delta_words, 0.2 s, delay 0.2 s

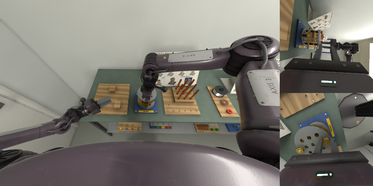R 52 542 322, 0 100 0, -29 0 -96, 25. L -196 513 289, 88 0 48, 0 -100 0, 28. Base. Head 0 56. Camera 1564, 0 83 56, 100 0 0

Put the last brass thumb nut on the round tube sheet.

R left 1 down 2 cw 47 close 10 L away 1 tipaway 0 B500500500
